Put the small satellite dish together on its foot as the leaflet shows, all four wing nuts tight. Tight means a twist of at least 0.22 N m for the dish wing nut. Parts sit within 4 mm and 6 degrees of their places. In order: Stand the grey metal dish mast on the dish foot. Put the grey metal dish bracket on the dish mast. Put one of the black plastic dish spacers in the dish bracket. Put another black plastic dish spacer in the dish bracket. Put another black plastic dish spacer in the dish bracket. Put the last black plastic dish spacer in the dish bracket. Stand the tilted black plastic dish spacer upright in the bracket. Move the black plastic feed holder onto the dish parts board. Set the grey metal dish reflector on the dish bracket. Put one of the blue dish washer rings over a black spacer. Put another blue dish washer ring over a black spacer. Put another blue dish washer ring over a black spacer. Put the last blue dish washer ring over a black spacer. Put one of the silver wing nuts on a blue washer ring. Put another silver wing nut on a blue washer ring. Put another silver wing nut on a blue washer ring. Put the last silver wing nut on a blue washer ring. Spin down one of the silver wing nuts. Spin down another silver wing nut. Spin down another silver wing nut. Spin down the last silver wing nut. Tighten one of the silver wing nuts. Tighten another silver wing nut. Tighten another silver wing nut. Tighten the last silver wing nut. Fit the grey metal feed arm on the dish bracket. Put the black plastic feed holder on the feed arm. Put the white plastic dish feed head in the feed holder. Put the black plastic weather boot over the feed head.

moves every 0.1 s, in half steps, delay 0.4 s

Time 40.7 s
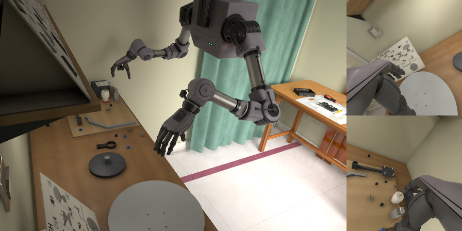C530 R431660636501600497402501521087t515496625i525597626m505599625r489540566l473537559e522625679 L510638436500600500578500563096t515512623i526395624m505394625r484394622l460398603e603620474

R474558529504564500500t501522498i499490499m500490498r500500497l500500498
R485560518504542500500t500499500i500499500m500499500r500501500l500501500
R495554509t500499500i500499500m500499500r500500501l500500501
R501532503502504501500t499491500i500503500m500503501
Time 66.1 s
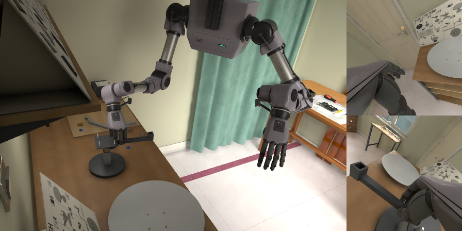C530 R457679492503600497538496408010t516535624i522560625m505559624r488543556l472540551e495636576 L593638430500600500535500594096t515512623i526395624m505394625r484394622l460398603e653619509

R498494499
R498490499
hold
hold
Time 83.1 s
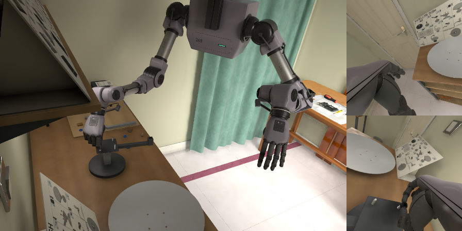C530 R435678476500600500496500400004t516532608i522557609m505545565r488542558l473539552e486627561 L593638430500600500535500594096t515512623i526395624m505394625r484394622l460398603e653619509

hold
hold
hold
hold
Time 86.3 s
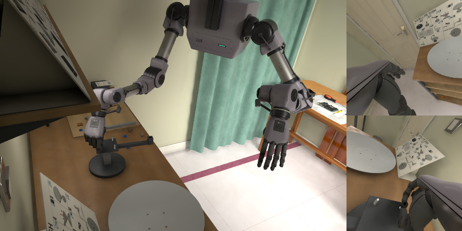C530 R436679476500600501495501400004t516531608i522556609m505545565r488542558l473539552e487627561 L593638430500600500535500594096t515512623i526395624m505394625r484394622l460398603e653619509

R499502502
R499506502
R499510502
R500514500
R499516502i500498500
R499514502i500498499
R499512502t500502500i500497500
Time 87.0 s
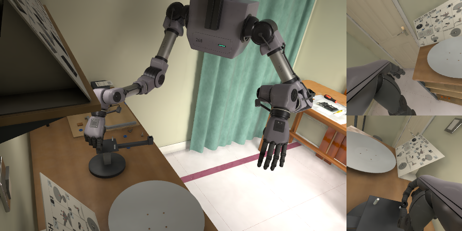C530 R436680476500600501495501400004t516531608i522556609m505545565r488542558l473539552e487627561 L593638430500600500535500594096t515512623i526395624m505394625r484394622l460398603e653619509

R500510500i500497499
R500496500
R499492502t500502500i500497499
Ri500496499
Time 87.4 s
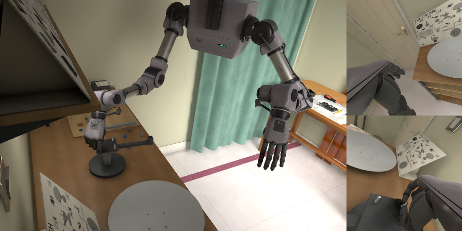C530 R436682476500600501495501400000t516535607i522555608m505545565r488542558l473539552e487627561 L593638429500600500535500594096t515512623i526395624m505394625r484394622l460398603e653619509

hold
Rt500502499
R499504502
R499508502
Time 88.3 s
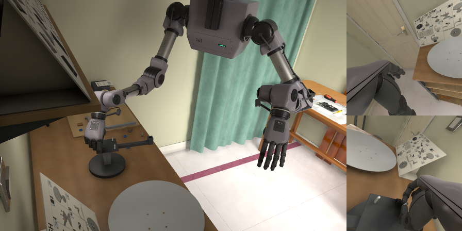C530 R436683476499600500495500400000t516537607i521553609m505545565r488542558l473539552e486627561 L593637429500600500535500594096t515512623i526395624m505394625r484394622l460398603e653619509

R500508504
hold
R500508504
hold
hold
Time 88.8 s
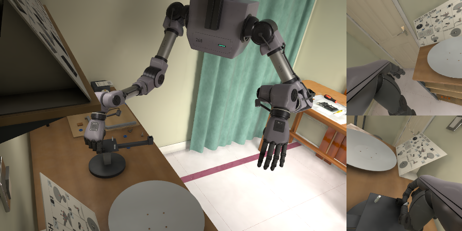C530 R436684475499600500495500400000t516537607i521553609m505545565r488542558l473539552e486627561 L593637429500600500535500594096t515512623i526395624m505394625r484394622l460398603e653619509

hold
R499500502
hold
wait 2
R500500500
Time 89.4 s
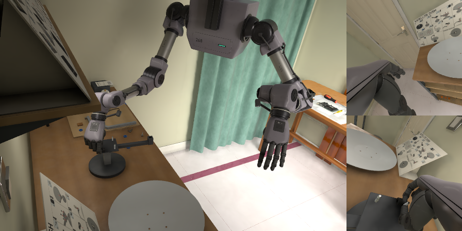C530 R436684475499600500495500400000t516537607i521553609m505545565r488542558l473539552e486627561 L593637429500600500535500594096t515512623i526395624m505394625r484394622l460398603e653619509

hold
Rt500502499i499496498
hold
Rt500502500i500497499
Rt500501500i500499500
Rt500499500i500501500
hold
Rt500499500i500502500
Rt500498500i500502500
Rt500496500i500504500
Rt500493501i501509500m500499503r500499503l500499502
Rt500491502i501510500m500499505r500499505l500499504
Rt500494501m500500506r500499505l500499505
Rt500498500m500500505r500499504l500499504
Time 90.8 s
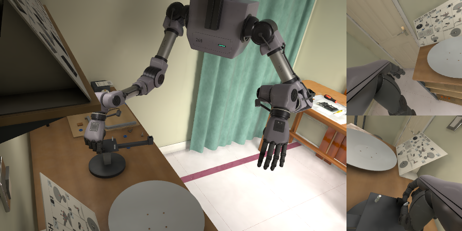C530 R436684476500600501495501400000t516535607i522555610m505545565r488542558l473539552e486626560 L593638430500600500535500594096t515512623i526395624m505394625r484394622l460398603e653619509

Rm500500504r500499503l500500503
R499494502l500500502
R500470506500502500500
R494446517500506500500
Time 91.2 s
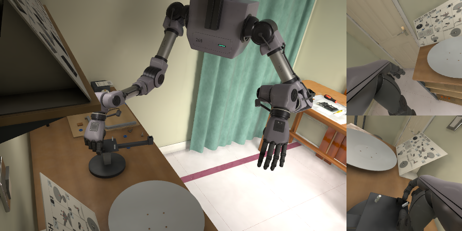C530 R436684476500600501495501400013t515527609i523565609m505544570r489541563l473538556e486626560 L593638430500600500535500594096t515512623i526395624m505394625r484394622l460398603e653619509

R479442550498520499500
R463454587496534499500t500499500i500501500
R457480610499540497500
R456500612501540498500
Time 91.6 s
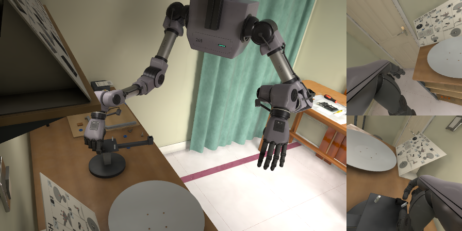C530 R436681476500600501494501400013t516527608i523566609m505544574r489540565l473538559e487627561 L593638430500600500535500594096t515512623i526395624m505394625r484394622l460398603e653619509

R457514614503538499500
R459520615502536501500
R459522615502538501500
R462520612500536500500
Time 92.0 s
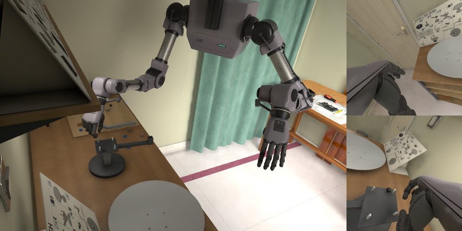C530 R429672492500600499473499404014t516527608i523566610m505544574r489540566l473538559e487634576 L593638430500600500535500594096t515512623i526395624m505394625r484394622l460398603e653619509

R463522610500536500500
R463524614502536501500
R460526617502536501500
R459526615500534500500
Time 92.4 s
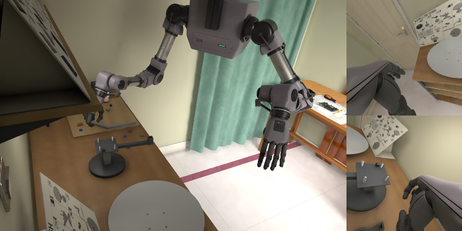C530 R420675517500600500447500415014t516526608i523567610m505544574r489540566l473538559e485638599 L593638430500600500535500594096t515512623i526395624m505394625r484394622l460398603e653619509

R461528616500536500500
R466528613502536501500
R468526614502536501500
R465524615500536500500
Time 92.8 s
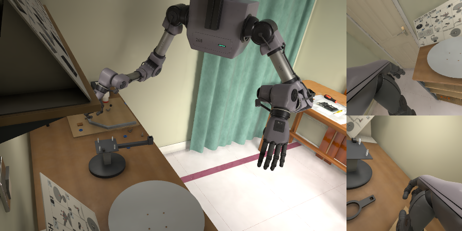C530 R412680542500600500426500432014t516526608i523567610m505544574r489540566l473538559e481634623 L593638430500600500535500594096t515512623i526395624m505394625r484394622l460398603e653619509

R462524618501536498500
R460524617502538501500
R462530614502540501500
R466540609500538500500
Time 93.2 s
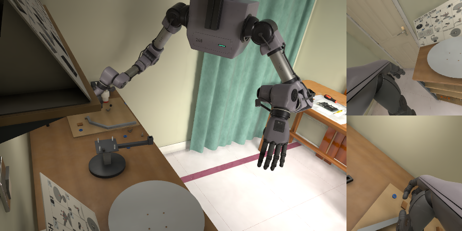C530 R405686567500600501411500455014t516526608i523567610m505544574r489540566l473538559e476624643 L593637429500600500535500594096t515512623i526395624m505394625r484394622l460398603e653619509

R469550599499538502500
R476556581499532502500
R488556543499520502500
R496548516
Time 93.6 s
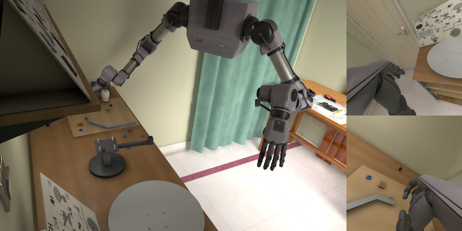C530 R397691593501600501402501481014t516526608i523567610m505544574r489540566l473538559e471613655 L593638430500600500535500594096t515512623i526395624m505394625r484394622l460398603e653619509

R502526501500502500500
hold
R500500500
hold
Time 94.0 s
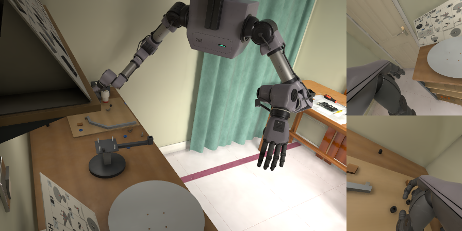C530 R391703610500600500400500504014t516526608i523567610m505544574r489540566l473538559e473615653 L593638430500600500535500594096t515512623i526395624m505394625r484394622l460398603e653619509

hold
R501502498
R503514493
R507526488
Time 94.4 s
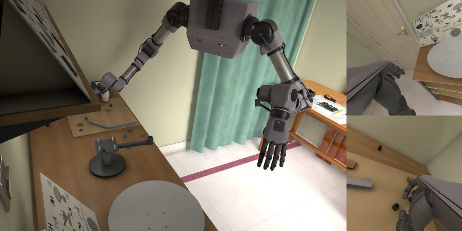C530 R392706610500600500400500505014t516526608i523567610m505544574r489540566l473538559e475618651 L593638430500600500535500594096t515512623i526395624m505394625r484394622l460398603e653619509

R506530489
R501526496
R500516500
R500504500
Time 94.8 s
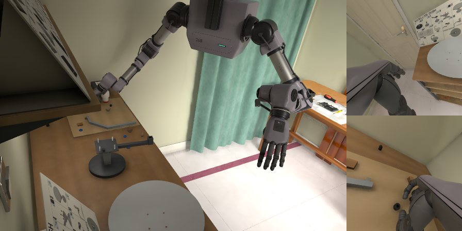C530 R392707609500600500400500505014t516526608i523567610m505544574r489540566l473538559e475619650 L593638430500600500535500594096t515512623i526395624m505394625r484394622l460398603e653619509

hold
hold
R501502503t500504500i500497500
R500502504t500505500i500495500
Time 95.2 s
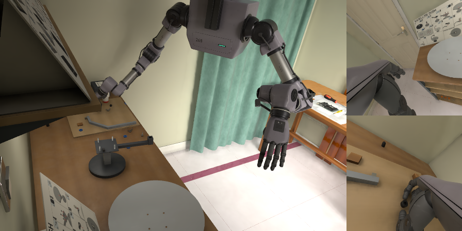C530 R393712608500600500400500505014t516526608i523566609m505544574r489540566l473538559e477623645 L593637430500600500535500594096t515512623i526395624m505394625r484394622l460398603e653619509

R502502507
Ri500496500
Ri500496500
Rt500501500i500496500
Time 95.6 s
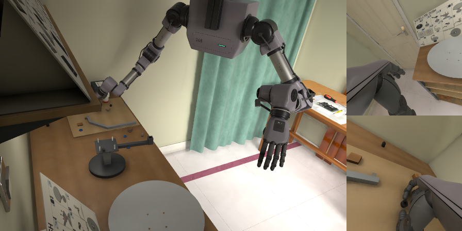C530 R393712608500600500400500505013t516527608i523566609m505544574r489540566l473538559e477623645 L593638430500600500535500594096t515512623i526395624m505394625r484394622l460398603e653619509

Rt500502500i500496500
Rt500499500i500500501
Rt500502499i500498499m500500499r500501499l500500499
Rm500500497r500500497l500500497
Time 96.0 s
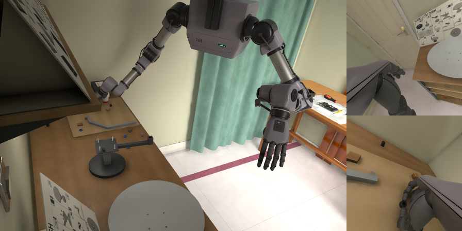C530 R393713609500600500400500505006t516531608i522560609m505544574r489540566l473538559e477623646 L593638430500600500535500594096t515512623i526395624m505394625r484394622l460398603e653619509

Rt500504499i500497499
R502484494500498500500m500500497r500500497
R504458482500494500500t500502500i500498500m500500497r500500497l500500498
R510444457502486501500m500500497r500501498
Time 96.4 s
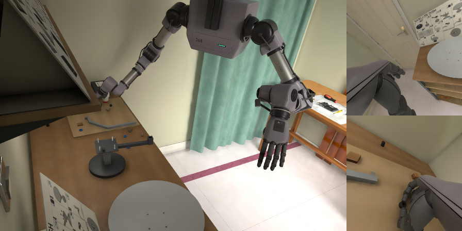C530 R393712609500600500400500505005t516531608i522558609m505544574r489540565l473538559e477623646 L593638430500600500535500594096t515512623i526395624m505394625r484394622l460398603e653619509

R521446420502476501500i500498499l500501498
R532454397501472498500t501503500i500497499
R536458387501472498500
R534460387500472500500
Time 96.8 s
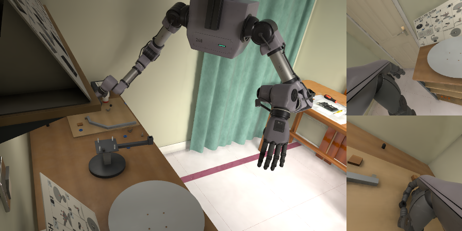C530 R393709607500600500400500503004t515532608i522558609m505544570r489540561l473538556e477621649 L593638430500600500535500594096t515512623i526395624m505394625r484394622l460398603e653619509

R537460384498472499500
R540462383498472499500
R541464381500472500500
R539464380500472500500
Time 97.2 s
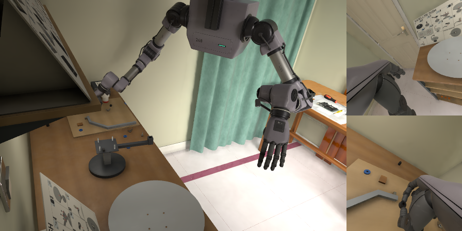C530 R400697584500600501402500481003t515532609i522558610m505544568r489541560l473539554e478624645 L593638430500600500535500594096t515512623i526395624m505394625r484394622l460398603e653620509

R535464383498472499500
R535462383498472499500
R538460382501472498500
R540462383501470498500
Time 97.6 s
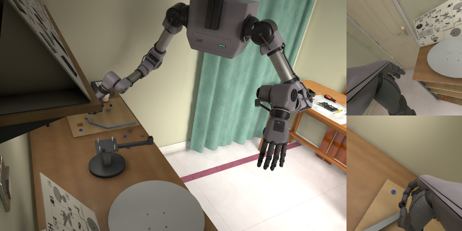C530 R407689562499600501407500463003t515533609i522558610m505544568r489541560l473539554e482632633 L593638430501600500535500594096t515512623i526395624m505394625r484394622l460398603e653620509

R541462385500470500500
R540462387498470499500
R537464384498470499500
R535470383500470500500
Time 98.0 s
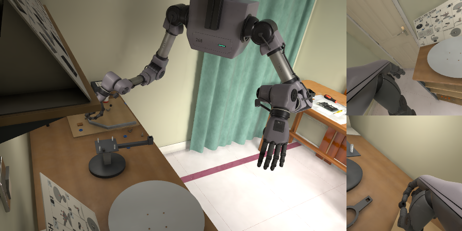C530 R415681536500600501416500445003t515533609i522558610m505544568r489541560l473539554e487638612 L593638430501600500535500594096t515512623i526395624m505394625r484394622l460398603e653620509

R536482387500468500500
R529500411500474500500
R515526454500486500500
R506532485500494500500
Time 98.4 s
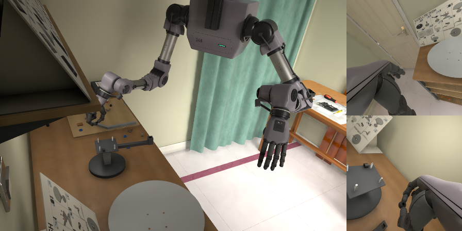C530 R423673511500600500431500427003t515533609i522558610m505544568r489541560l473539554e492639589 L593638430501600500535500594096t515512623i526395624m505394625r484394622l460398603e653620509

R501518498498498499500
hold
hold
R499502502
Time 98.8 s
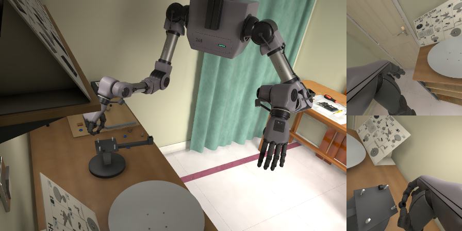C530 R429673492500600501446501416003t515533609i522558610m505544568r489541560l473539554e494635573 L593637429500600500535500594096t515512623i526395624m505394625r484394622l460398603e653620509

hold
R500506500
R500508500
R501508498
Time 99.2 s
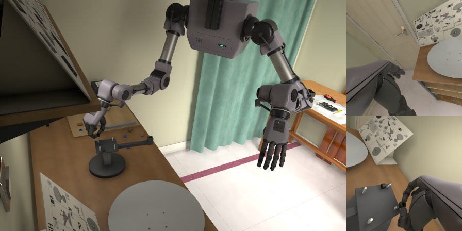C530 R429675492500600500446500416003t515533609i522558610m505544568r489541560l473539554e494635573 L593638430500600500535500594096t515512623i526395624m505394625r484394622l460398603e653619509

R501508498
R499506497
R496508499
R494508498
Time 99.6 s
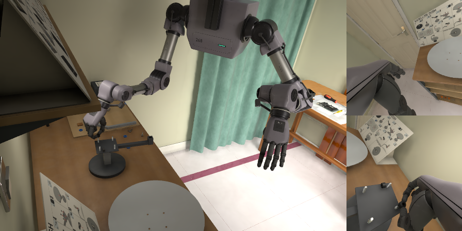C530 R429676492500600500446500416003t515533609i522558610m505544568r489541560l473539554e494635573 L593638430500600500535500594096t515512623i526395624m505394625r484394622l460398603e653619509

R496508499
R498508499
R500510500t501503499i500497499l500500501
R502510501
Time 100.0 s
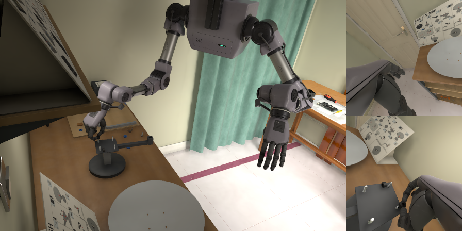C530 R429678491500600500446500416003t516533609i522558610m505544568r489541560l473539554e493635573 L593638430500600500535500594096t515512623i526395624m505394625r484394622l460398603e653619509

R502510501
R500510500
R500510500
R500510500
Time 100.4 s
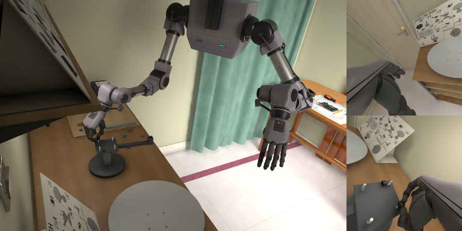C530 R428680491500600500446500416002t516533609i522556609m505544568r489541560l473539555e493635573 L593638430500600500535500594096t515512623i526395624m505394625r484394622l460398603e653619509

R500510500
R500510500
R500508500
hold
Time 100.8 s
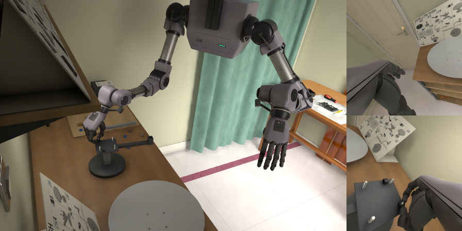C530 R428682491500600500446500416002t516533609i522556610m505544568r489541560l473539555e493635573 L593638430500600500535500594096t515512623i526395624m505394625r484394622l460398603e653619509

hold
R500500500
hold
hold
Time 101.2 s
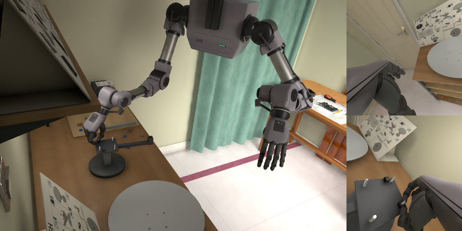C530 R428684491500600500446500416002t516533608i522556609m505544568r489541560l473539555e493635573 L593638430500600500535500594096t515512623i526395624m505394625r484394622l460398603e653619509

hold
Rt500502499i500499499
Rt500501500i500499500
Rt500499500i500501500
hold
Rt500498500i500501500
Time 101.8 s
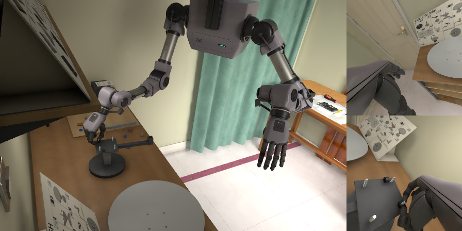C530 R428684491500600500446500416002t516533608i522556609m505544568r489541560l473539555e493635573 L593638430500600500535500594096t515512623i526395624m505394625r484394622l460398603e653619509

Rt500498500i500502500
Rt500495501i500505500
Rt500491501i501508500m500500503r500500502l500499502
Rt500491501m500500504r500499504l500499503
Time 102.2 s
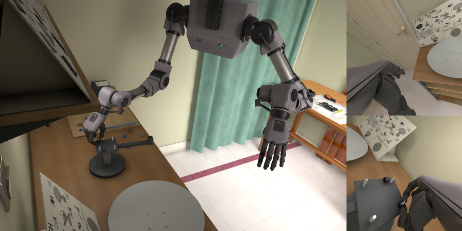C530 R428684491500600500446500416003t516532608i522557610m505544568r489541560l473539555e493635573 L593638430500600500535500594096t515512623i526395624m505394625r484394622l460398603e653619509

Rt500493500m500500505r500499504l500499503
R501490503r500500503l500500502
R500464504m500500502r500500502
R492450521500508500500t500502500m500500501l500500501
